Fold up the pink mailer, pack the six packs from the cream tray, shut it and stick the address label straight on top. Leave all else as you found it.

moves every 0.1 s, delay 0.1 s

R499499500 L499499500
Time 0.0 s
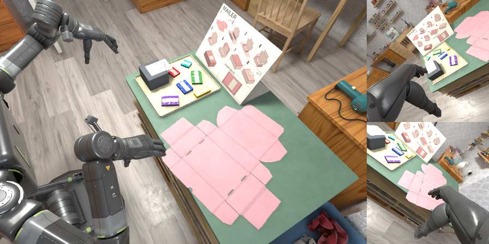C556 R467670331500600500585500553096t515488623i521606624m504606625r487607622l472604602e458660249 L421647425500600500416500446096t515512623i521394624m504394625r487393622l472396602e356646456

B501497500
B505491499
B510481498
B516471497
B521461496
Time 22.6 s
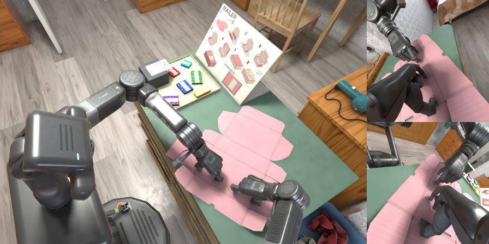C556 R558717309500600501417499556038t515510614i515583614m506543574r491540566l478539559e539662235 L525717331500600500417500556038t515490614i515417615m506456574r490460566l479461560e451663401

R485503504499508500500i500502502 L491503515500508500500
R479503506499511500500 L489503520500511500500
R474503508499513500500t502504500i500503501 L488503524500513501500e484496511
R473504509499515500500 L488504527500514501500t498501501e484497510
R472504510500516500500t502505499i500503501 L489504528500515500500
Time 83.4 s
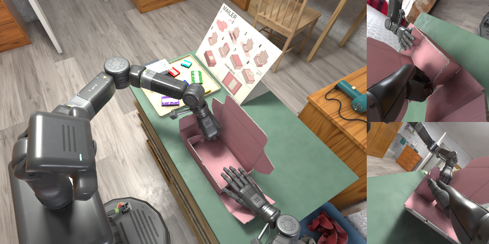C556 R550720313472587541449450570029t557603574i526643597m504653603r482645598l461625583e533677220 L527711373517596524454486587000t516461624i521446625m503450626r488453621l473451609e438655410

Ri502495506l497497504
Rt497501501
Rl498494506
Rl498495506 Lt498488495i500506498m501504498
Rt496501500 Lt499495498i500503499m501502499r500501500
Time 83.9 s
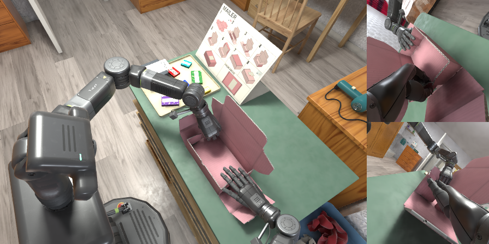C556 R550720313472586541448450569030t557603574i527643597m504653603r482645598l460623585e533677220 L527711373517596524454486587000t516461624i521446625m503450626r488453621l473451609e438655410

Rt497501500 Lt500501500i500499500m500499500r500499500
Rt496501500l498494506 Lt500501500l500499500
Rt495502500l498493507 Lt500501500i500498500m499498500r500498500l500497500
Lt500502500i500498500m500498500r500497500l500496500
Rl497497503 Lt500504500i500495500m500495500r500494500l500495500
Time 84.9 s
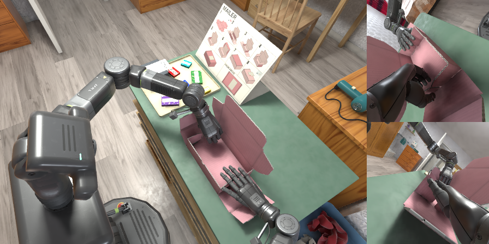C556 R550720314472587542448450569029t556604575i527643597m504653603r482645598l459623585e533676220 L527711373516596524454486587031t515477624i521429625m504431625r488433622l473430609e438655410

Rl499497503
Ri502495506
Rt496502499i502494507 L500498500
L499479499
Ri502493508 L497455498
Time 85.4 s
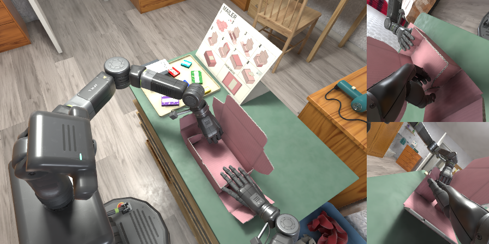C556 R550720314472587541448450570030t556604575i526645595m504653603r482645598l460622585e533676220 L527710373516596524454486587034t516478624i521429625m504429625r488429622l472427609e438655410

L496438497e498472501
Rt495502499i502492508 L494438497t499502500i500498500m500498500r500498500l500498500e499471500
L485450508495499503500t499508500i500492500m500493500r500492500l500492500e489480504
L474465523489497508500t500510500i500490500m500490500r500490500l500490500e479492508
Rl499498503 L464480539484496511500e470502511
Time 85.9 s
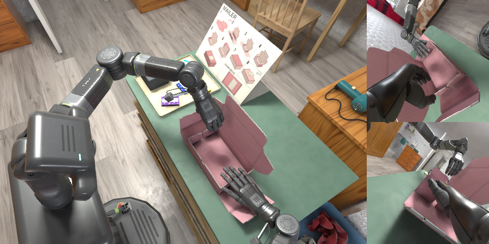C556 R550720314472587541448450570028t556604574i526642598m504653603r482645598l460623585e533676220 L522683374514597520453488587043t515482624i521424625m504424625r488424622l472421610e436644411

L459490547482496512500e467507511
Rt495502500i503496504l500497504 L460502551486497509500m500499500e466510510
Rl499497504 L466511549e470509508
Ri503497504l499496504 L478528534e478512505
Rl499496505 L490542515
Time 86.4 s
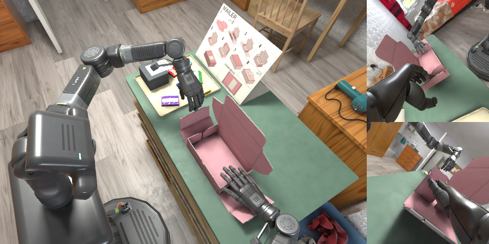C556 R550720314473587542448450569028t556604574i527641598m504653603r482645598l460625583e533676220 L504681394501600500450500586054t515488624i521419625m504418625r488418622l473416609e420647416

Rt494502500l499495505 L498535502
Ri502496505l499495505 L500516500
Rl499496504
Ri502495506l499496503
Ri501493508
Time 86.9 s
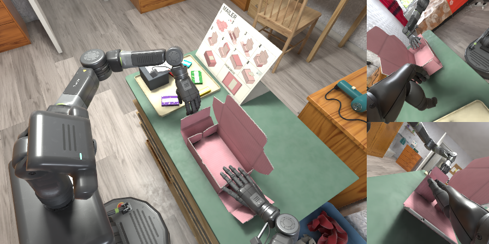C556 R550720314472587541448450570030t556604574i527646594m504653603r482645598l460622586e533677220 L502694398500600500450500587054t515488624i521419625m504418625r488418622l473416609e417651417

Ri501492508l499496503
Ri501492508l499499502
Rl499500501 L500499499
Ri501494506 L509500488
Ri501494506l500496504 L521501474500502500500
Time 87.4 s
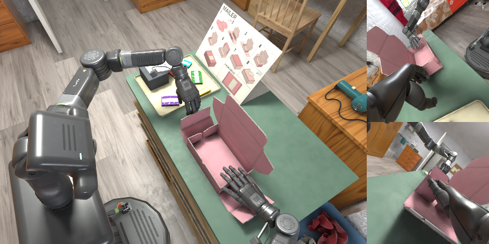C556 R550720314472587541448450570028t556604574i527642598m504653603r482645598l460623584e533677220 L502694398500600500450500586054t515488624i521419625m504419625r488418622l473416609e417651417

L526501464
Ri502495506l500496505 L524500463e525498493
Rl499496504 L518499469e519496494
L514498474
Ri502496504l499497503 L512498477
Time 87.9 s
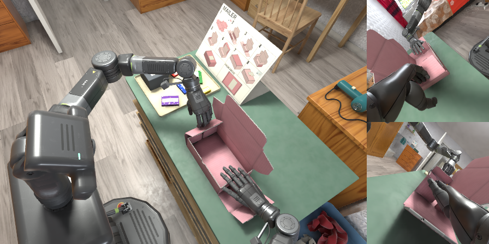C556 R550720314472587541448450570028t555604574i526642598m504653603r482645598l460621587e533676220 L513694382500600500451499587054t515488624i521419625m504419625r488418622l472416609e428651414

Ri502496504l499498503 L511499478
L512507478i500499501
Ri502497504l500498503 L511517479500500499500i500497501
Rl500498503 L507527486501501490500
Rl500498503 L501532496502502478500t500498500i500501500m500501500r500502500e472520509
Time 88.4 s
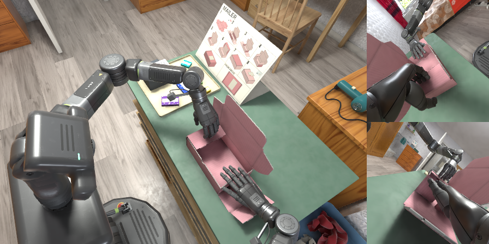C556 R550720314472587541448450570028t555604574i527643597m504653603r482645598l460623585e533676220 L519696372500600500451500587053t515488624i521420625m504419625r488418622l472416609e435652411

Rl499496504 L496531505503501469500t500493500i500504500m500501500r500503500l500503500
Rl499495506 L494528509503500466500t501483498i500509499m500504499r500506500l500506500
Rl499496505 L494523510503499466500t500492500i500505500m500502500
Rt495501500l499498502 L495519511503497468500t500497500m500502500r500505500l500505500
L499510508502497476500t500499500i500506500m500504500r500506500l500506500
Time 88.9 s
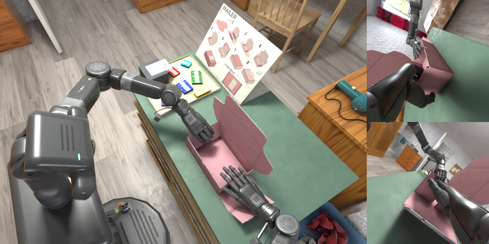C556 R550720314473587542448450570029t555604574i527644596m504653603r482645598l460625583e533676220 L520711372552585505458521588039t516476624i521422625m504422625r488424622l473422609e416665415

Rl500495505 L504501504502498485500t500497499
Rt494502500l500496504 L505499501501499493500t500495499i500509499m500504500
Rl500495505 L504501501501499497500t500494499i500509499m500504500r500503499l500502500
Rl500496503 L501503501t500494499i499509499m500504500l500503500
Rt495502500l500496504 Lt500493499i499509499m500504500r500503500
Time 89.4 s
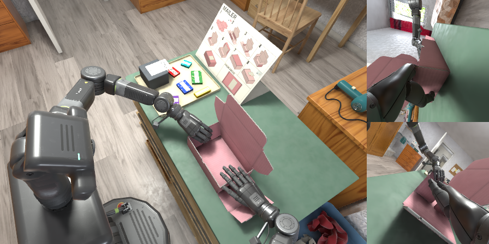C556 R550720314473587542448450569028t553604575i527643598m504653603r482645598l460623585e533676220 L522711373568573507460528588029t516471623i521426625m504427625r488430622l473428609e409670415

Ri501497503l500497502 Lt500493499i500510499m500504500r500503500l500503500
Rt497502499l500497502 Lt501492498i500510498m500504499r500503500l500503500
Rt498501499i501498502l499497501 Lt501490498i500511498m500505499r500503500l500503500
Rl499498501 Lt501489497i499512498m500505499r500502499l500503500
Rl499499499 Lt501488497m500505499r500503499
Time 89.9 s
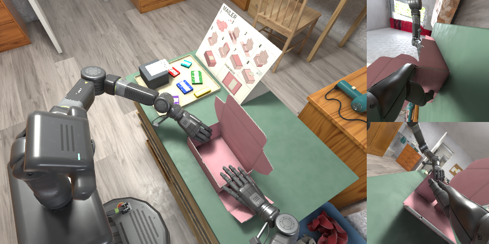C556 R550720314473587541448451570028t553605574i527643597m504653603r482645598l460623585e533676220 L522711373568573507460528587022t515468623i521430625m504431625r487433622l473433610e409670415

Rt499500501l500497501 L500501503500500500500t502487496i500512497m500506498l500502500
Rl500498500 Li500512497r500502500
Rl500498501 L501502503499500500500t502492498i500509498m500504499r500501500
Rt500499502l499501499 L504506503496501498500t502493498
Rt499499502l500500501 L505510503493502496500t502494498r500502500
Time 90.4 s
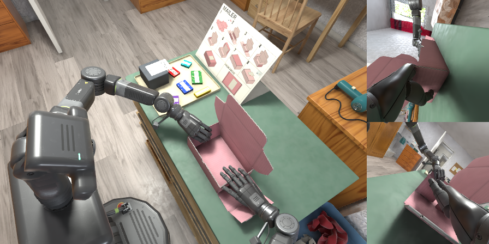C556 R550721314471587540449451570029t554605573i527645594m504653603r482645598l460620585e533676220 L522712373568573506461529587021t515467623i521431625m504432625r487433622l473435609e408671415

Rt500499501i501495507 L504514503t502494499i499507499e500519494
Rt500499501 L502518502500501500500t502494499i499507498l500502500e503509497
Rt501499501i501493509l500500501 L503520501505501503500
Rt501500500i502492509l500499502 L503522501508501504500
Rt500500499l500500502 L503522500508500504500m500502500r500502499
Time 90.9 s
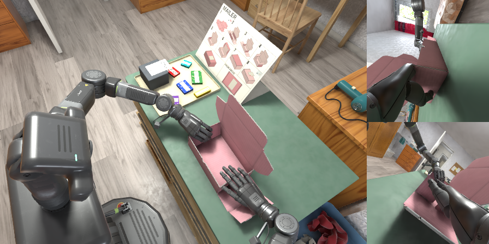C556 R549720314471587540450451571031t554604575i527647592m504653603r482645598l460621586e533676221 L523712373569572503463531587019t514468623i521434625m504434624r487434622l472435610e409674414

Rt501500499i502492510l500501500 L503521500508500503500i500504500r500502499
Ri502491510l501500500 L503521499i500503500m500501500
Rt499501499l500502499 Lt502495499i500503500m500501500l500502499
Rt499501499
Ri501492508 L503518500503500499500t503494499m500501500
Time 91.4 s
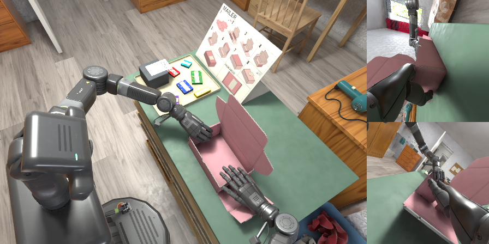C556 R549720314471587540449450571029t555604574i527643597m504653603r482645598l460624584e533677221 L523713373566575507462525589015t513467623i520439624m504436624r487436621l472437609e412670415

Rl500499501
Rl500499501 L503518500
Rl500499502
Rt499501500l500498503
Ri501495505 L503515500502500498500t503493499
Rt500501500l500497503 L503509500501500498500
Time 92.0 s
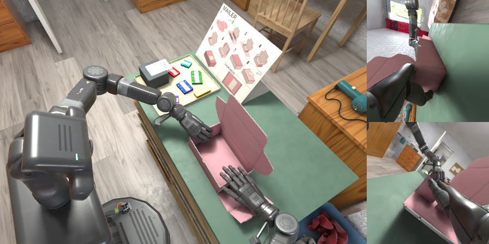C556 R549720314472587540449451571028t555604574i527641598m504653603r482645598l460625582e533676220 L523713373565575507462524589014t513467623i520439624m504436624r487436621l472437609e412670415

Ri501496504l500497504 L503504500
Rt501500500i501497504 L503499500500500497500t503494499
Rl500496504 L503497500499500497500t504483494i500507498m500503499r500501500
Rt499500500l500494506 L502498501498500497500t504469486i500514495m501507497r501503499l500501500
Rt501500500l500495505 L501498501498500497500t505464482i500515494m501508497r501504499l500502500
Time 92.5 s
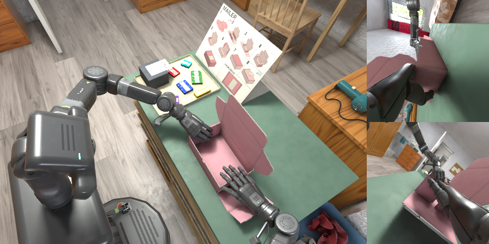C556 R550720314472587541449451570028t556604574i527643598m504653603r482645598l460625583e533676220 L523713373566575506462526589014t515467623i520440624m504437624r487436621l473437609e411670415

Rt499500500i500495506l500497503 L500497500497500497500t504464481i499512495m500508497l500503500
Rl500497503 L500497499497500497500i499512495r500502500l500505499
Ri500495506 L500497499t504465481m500506498
Ri500494507 L500502499r500503499
Rt498501501l499499502 L500508500500501499500r500504499e500504499
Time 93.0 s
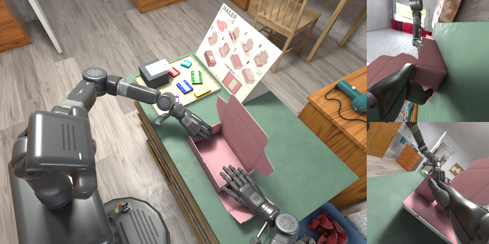C556 R550720314472587541449451570030t556604574i527645596m504653603r482645598l461620587e533676220 L523712374568573504462530588005t515464623i520445623m504442623r488439621l473435609e410672414

Rl499499501 L500512499502500499500
Rl499499501 L500516499503500500500m500507498
Rl499500500 L500519499503501501500t506465481i499514493l500504499
Rl500500501 L500519499503501501500
Ri501494507l500501500 L500519499503501500500
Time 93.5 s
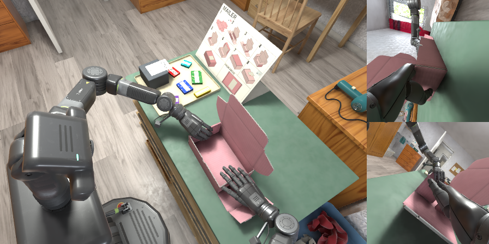C556 R549720314472587541449451570029t555604575i526644596m504653603r482645598l460621587e533676220 L523713374567574506462527588004t514463622i520445623m504442623r488439621l473435609e411670415

Rl501500500
Ri501494506l500500499
Rt500501499i501495505l500498502
Ri501495505
Rl500498503
